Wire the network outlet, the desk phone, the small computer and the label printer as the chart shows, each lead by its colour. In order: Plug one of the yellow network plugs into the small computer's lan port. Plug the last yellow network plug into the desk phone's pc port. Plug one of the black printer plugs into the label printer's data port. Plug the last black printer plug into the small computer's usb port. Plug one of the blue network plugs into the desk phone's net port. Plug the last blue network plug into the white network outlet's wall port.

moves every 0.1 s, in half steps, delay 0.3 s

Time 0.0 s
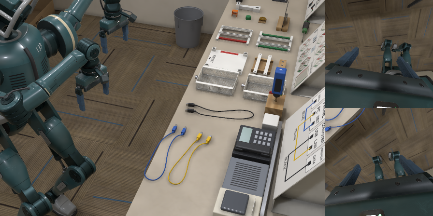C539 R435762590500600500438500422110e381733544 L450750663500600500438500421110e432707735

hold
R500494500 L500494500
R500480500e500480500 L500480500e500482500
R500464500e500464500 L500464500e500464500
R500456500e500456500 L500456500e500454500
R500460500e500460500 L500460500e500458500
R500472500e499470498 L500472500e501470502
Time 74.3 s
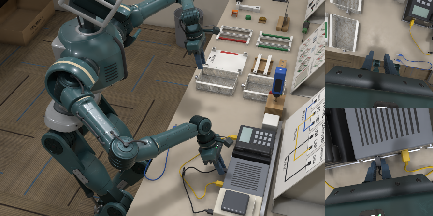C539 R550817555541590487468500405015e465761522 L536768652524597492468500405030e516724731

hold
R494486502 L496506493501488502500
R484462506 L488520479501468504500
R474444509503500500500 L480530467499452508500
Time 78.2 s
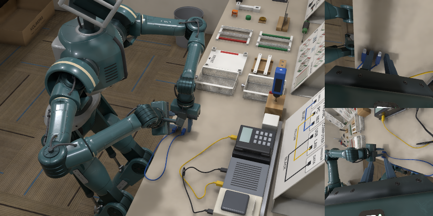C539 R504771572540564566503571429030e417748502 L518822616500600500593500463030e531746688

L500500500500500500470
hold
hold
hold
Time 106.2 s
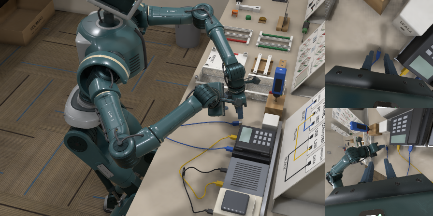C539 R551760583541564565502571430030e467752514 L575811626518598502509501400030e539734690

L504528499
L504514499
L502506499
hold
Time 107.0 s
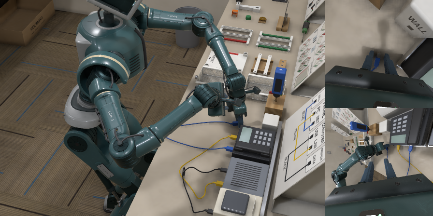C539 R551760583541564565502571429030e467752514 L576822625517598501508500400030e538740688

hold
hold
hold
R505506525 L494462502
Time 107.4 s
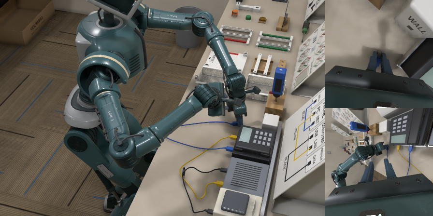C539 R551760583541564565502571430030e467752514 L576822625517598501508500400012e538740688

R507512549 L488422502499500498500
R507516565 L486408501492500499500
R507516562 L486422501482500500500
R508514563 L490438500469502500500
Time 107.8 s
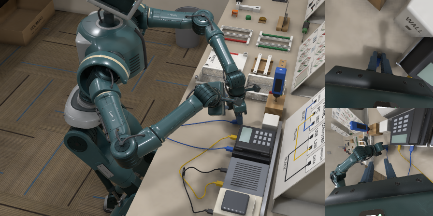C539 R552761587541564565502571430030e468752515 L575817625518598501508500400012e538739689

R508514563 L490448498457504499500
R508516563 L492450499452504498500
R510520562 L493446498450504500500
R513524559 L492444499450504500500
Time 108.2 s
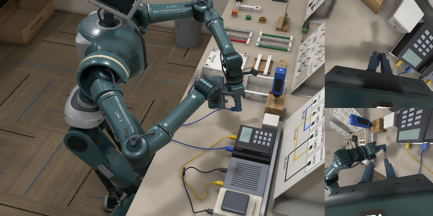C539 R553764600541564565502571429030e476756518 L573802625519597485507483402012e539729700

R517530556 L490444500452504498500e481512581
R521534547e536510528 L490444500452504498500
R522534539e529512525 L492446499455504499500
R515522524 L496466501472502500500
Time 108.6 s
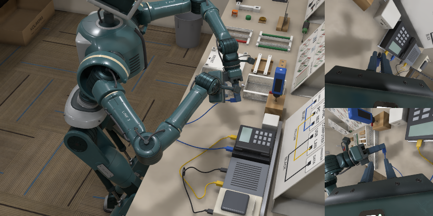C539 R555769613541564565502571429030e484759524 L571790625520585452504450414012e536731720

R505510509
L499498498498500501500
hold
hold
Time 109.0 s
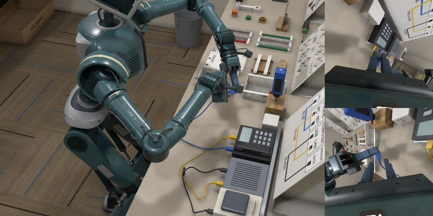C539 R559775620541564565502571429030e490762529 L570781625520570431502430429012e532734733

hold
R500500500 L500502500
hold
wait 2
R511510514498500501503
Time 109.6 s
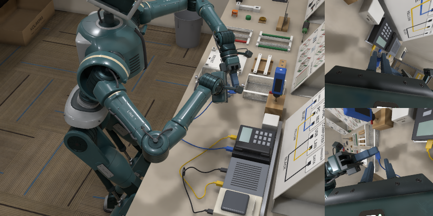C539 R559775620541564565502571430030e490762529 L570781625519570431502429429012e532735733

R520522527
R522530533500500500496
R520530530
R514522520
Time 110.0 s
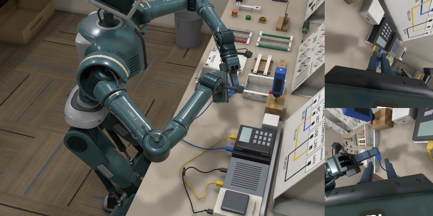C539 R561777622540565565501570429033e492763532 L569781625519570431502430429012e532735733

R507514512
hold
R501500502
hold
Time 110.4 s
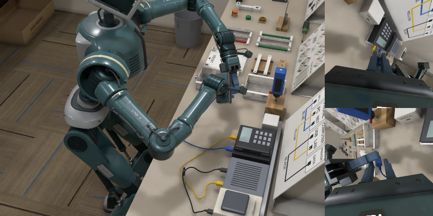C539 R564781627541564565501571429028e495765535 L570781625519570431502430429012e532735733

R500500500500500500472
R500500500
hold
hold
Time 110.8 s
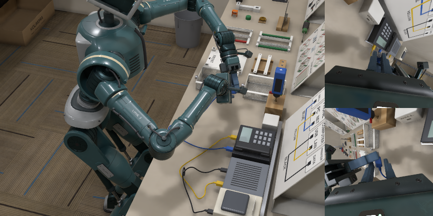C539 R564782627541564565501571429023e495766536 L570781625519570431502430429012e532735733

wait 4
L500500500500500500515
hold
hold
hold
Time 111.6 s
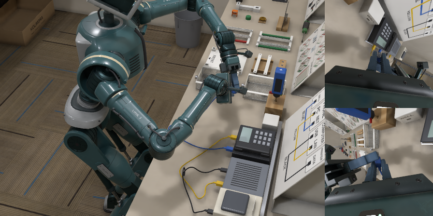C539 R564782627541564565501571429015e495765536 L570781625519570431502430429012e532734733

L496490511
L490472529
R509510498488504502500 L486460546502502499500
R525524492471512506500 L482464554509502498500
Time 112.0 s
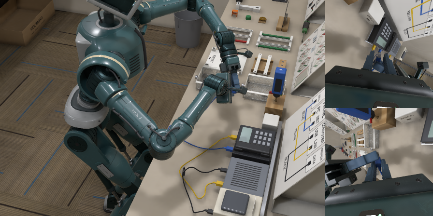C539 R564782627541564565501571429015e495765536 L570781625519570431502430429027e532735733

R538536489455520509500 L482474559517504496503
R541538487450522508500 L477486563526504497500
R540538485450522508500 L475492567532504494500
R538536484450522508500 L474494569533506493500
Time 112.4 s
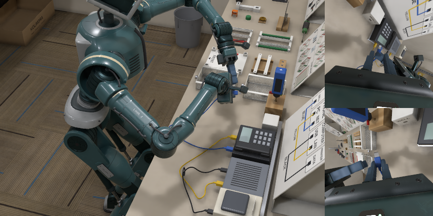C539 R567785626542573554496561421015e501762540 L566774635520572434501432426027e527730742

R536536483450522508500 L474494569533506493500
R533534483450522508500 L474494569535506495500
R530540483458518506500 L474492569535506495500e480470517
R531552487471512503500 L474492569535506495500e480470514
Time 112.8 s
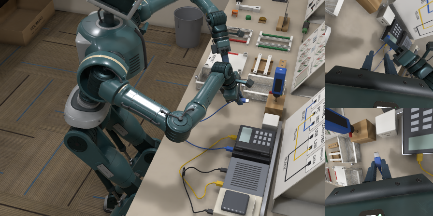C539 R576793623543589517479528406015e512755554 L561772649521584450495450413030e522725747

R528570490484506503500 L475492570535506495500e479472515
R523582494 L476490569535506495500e482482515
R519574495 L476490569532506494500e480484514
R515554496 L475490570533504493500
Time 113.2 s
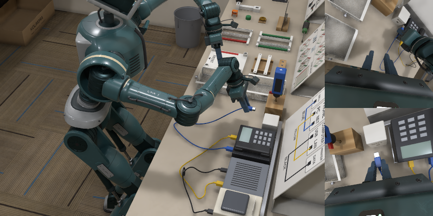C539 R582801621540591489468503405015e517753565 L555771662522592468491470405030e519720750

R509528498 L481492555527504495500
R503512500 L490496526
hold
L500500500
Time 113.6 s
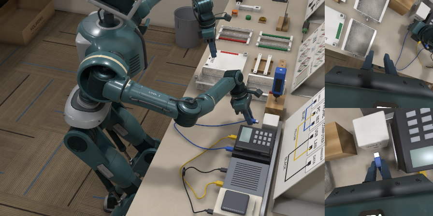C539 R586816619539591486467500405015e517760570 L549768678526596493486496401030e513716754

hold
hold
hold
hold
L500500497
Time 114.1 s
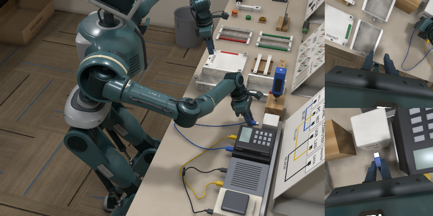C539 R586817619540591487468500405015e517760570 L549768680526596496485500401030e513716754

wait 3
R506500495
R511500491501500502500
R515500490
R518500493
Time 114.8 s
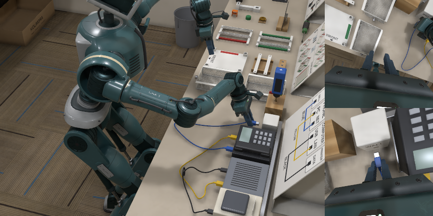C539 R587817619540591486468500405015e517760570 L549768679526596496485500401030e513716754

R519500495
R516500494
R512498495
hold
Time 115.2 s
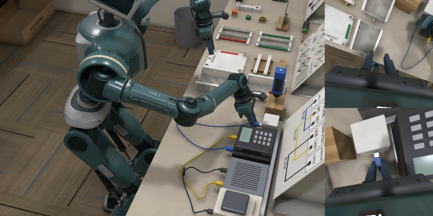C539 R590817618539591487468500405015e517760570 L549768679526597496485500401030e513716754

R505498496499500498500
hold
R506498498
R510498497
R516498494
R519498492
